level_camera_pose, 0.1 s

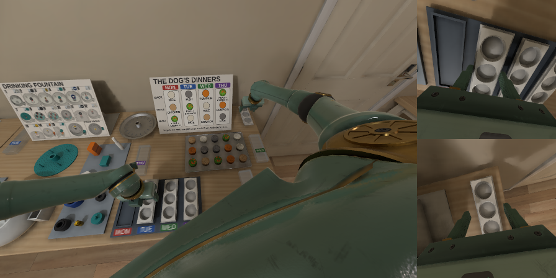R 239 580 653, -3 93 36, 100 0 8, 74. L -242 589 139, 0 100 0, 100 0 8, 58. Base. Camera 637, 0 80 60, 100 0 0
R560645413497593536600500508074 L439647285500600500600500508058 B500500500

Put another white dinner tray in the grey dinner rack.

R560646413498593537600500508074 L439647285500600500600500508048
